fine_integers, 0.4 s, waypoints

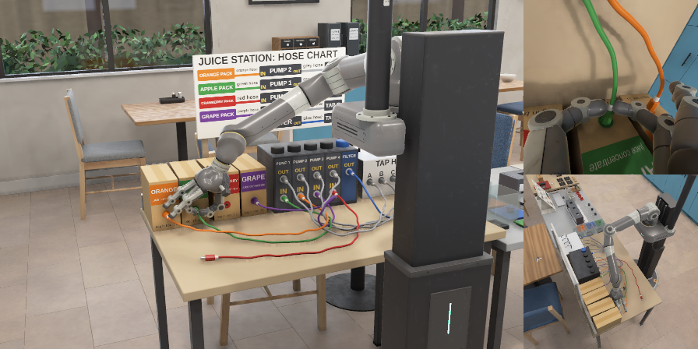R 564 464 850, 15 44 -89, -24 89 40, 7, tips 0 -17 157, 30 99 174, 0 13 160, -30 99 174. Base. Camera -1181 764 1508, 92 -28 -29, -30 -96 -2
56399,46413,84965,-2974,28574,6376,660,0,-1729,15746,3034,9893,17445,0,1261,16035,-3034,9914,17416,0,0,0

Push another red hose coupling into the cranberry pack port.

56465,46608,85074,-3124,28570,6385,2954,0,-2719,15853,3034,12511,15719,0,2550,15975,-3034,12476,15741,0,0,0
